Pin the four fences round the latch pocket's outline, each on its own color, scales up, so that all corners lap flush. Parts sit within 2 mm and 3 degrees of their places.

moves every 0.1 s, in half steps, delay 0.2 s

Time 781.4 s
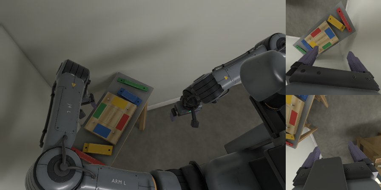C563 R549711332500600500596500529094e614633363 L439698332500600500404500471094e455614260

hold
B502497500
B509490500
B517481500
B525471500
B532463500
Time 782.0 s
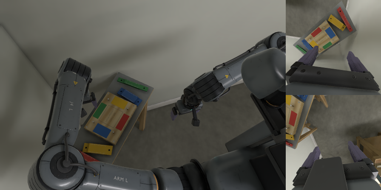C563 R551711335500600500596500529094e615633365 L441698335500600500404500471094e456614262

B537457500
B539454500
B541453500
B540453500
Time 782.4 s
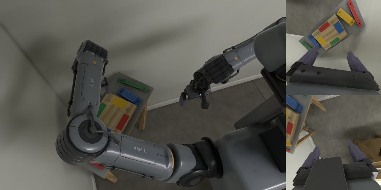C563 R563711354500600500596500529094e626633382 L453697354500600500404500471094e467614279

B538456500
B534461500
B529467500
B521475500
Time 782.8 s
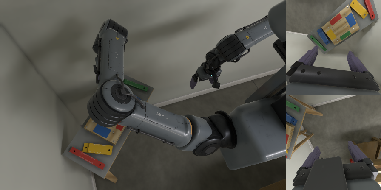C563 R577711376500600500596500529094e641633405 L468698376500600500404500471094e481614302

B513485500
B505494500
hold
hold
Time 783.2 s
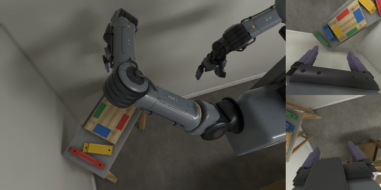C563 R584711387500600500596500529094e649633418 L475698387500600500404500471094e489614315

hold
hold
hold
R500508500e500508500 L500508500e500508500
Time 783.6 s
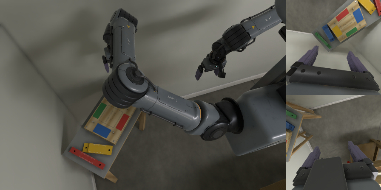C563 R584711386500600500596500529094e649633418 L474698387500600500404500471094e490614315

R500524500e500524500 L500524500e500524500
R502538499e500538500 L500538500e500538500
R502548499e498546501 L500548500e498544501
R500550500e498546501 L500550500e497544500
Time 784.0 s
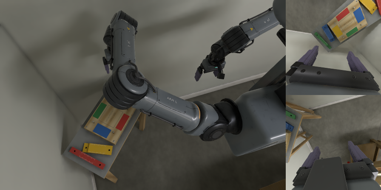C563 R584715387500600500596500529094e649635418 L474701387500600500404500471094e489616315

R498544501e500542500 L500546500e499542498
R500540500e500540500 L500542500e500542500
R500540500e500540500 L500540500e500540500
R500540500e500540500 L502538499e500540500
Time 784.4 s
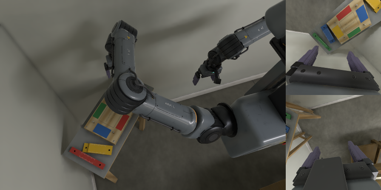C563 R584725387500600500596500529094e649645418 L474712387500600500404500471094e489626315

R500540500e500540500 L502540499e500540500
R500536500e500538500 L500536500e502538499
R500524500e502530499 L500524500e504532499
hold
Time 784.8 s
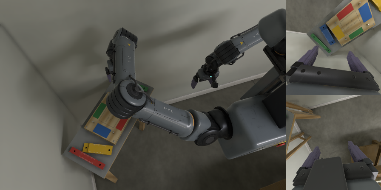C563 R584734387500600500596500529094e649654418 L474721387500600500404500471094e489635315

hold
hold
hold
hold
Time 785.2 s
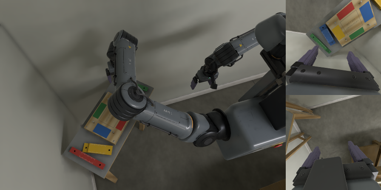C563 R584736387500600500596500529094e649658418 L474722387500600500404500471094e490639315

L500504500500506500500
L500508503500512500497e505494504
L501514502500520500500
L503516500500526500495
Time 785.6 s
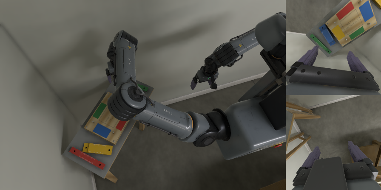C563 R584736387500600500596500529094e649658418 L474723387500600500403500476094e490638315

L504520502500530500505
L504522502500532500507
L504522502500534500500
L502522503500536500506
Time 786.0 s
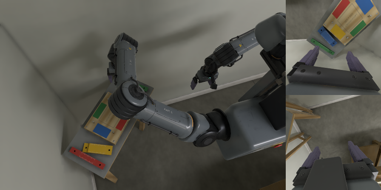C563 R584736387500600500596500529094e649658418 L475727387500600500400500495089e490638316

L504522505500536500500
L504524502500534500504
L504522502500534500500
L503522500500534500490
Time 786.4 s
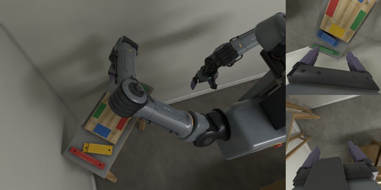C563 R584736387500600500596500529094e649658418 L476732388500600500402500522089e490639318

L503522500500534500493
L503524500500534500500
L504522502500534500500
L505522504500534500497
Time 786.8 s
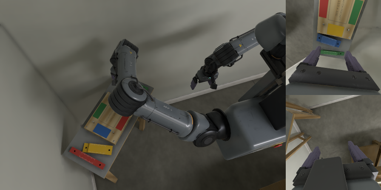C563 R584736387500600500596500529094e649658418 L477737388500600500411500546079e490639319

L502522503500534500500
L502522503502534499494
L502522503502534499500
L504522502500534500495
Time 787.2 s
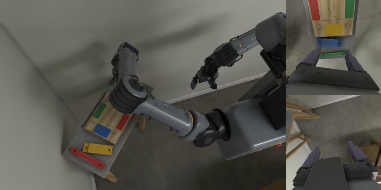C563 R584736387500600500596500529094e649658418 L477742389500600499426501568080e490640321

L503522500501534502500
L504522502501534502500
L503522500500534500500
L502522503500534500496
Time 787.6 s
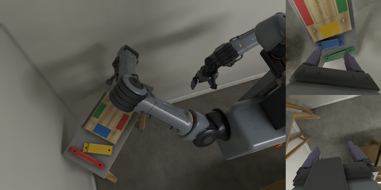C563 R584736387500600500596500529094e649658418 L478747389500600500447500585071e490640323

L502522503500534500500
L504522502500534500500
L504522502500534500500
L503522500500534500495
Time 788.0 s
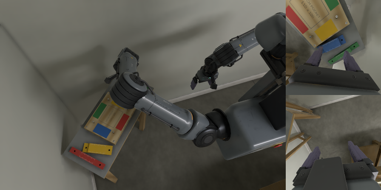C563 R584736387500600500596500529094e649658418 L479752390500600500474500597067e490641327

L504522502500536500500
L504524502500536500500
L505522504500534500500
L504522505502534499496e497510510
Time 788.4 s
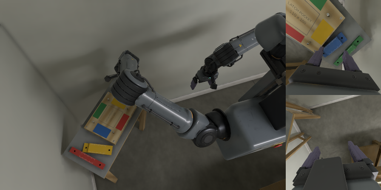C563 R584736387500600500596500529094e649658418 L480757390500600500497500600062e491642329

L502522503500534500500e491518504
L502522503500534500500e488520504
L504522502500534500500
L502520503500534500496
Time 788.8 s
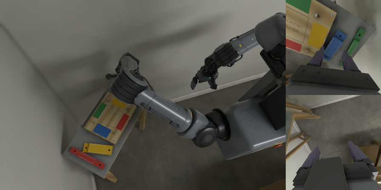C563 R584736387500600500596500529094e649658418 L480762391500600500524500597058e490644332

L502520503500532500500
L502518503500528500500
L503514500500520500500e497510502
L503510500502514499500
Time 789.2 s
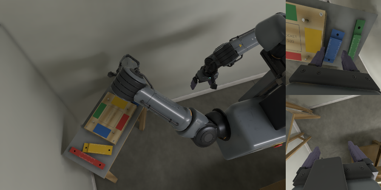C563 R584736387500600500596500529094e649658418 L481766391500600499547501588054e490646335

L502506499502508499500
L500502500500504500503
hold
hold
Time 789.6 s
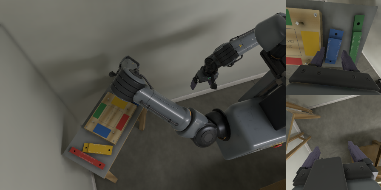C563 R584736387500600500596500529094e649658418 L481768391500600500555500583054e489648335

hold
L500498500500498500496
hold
hold
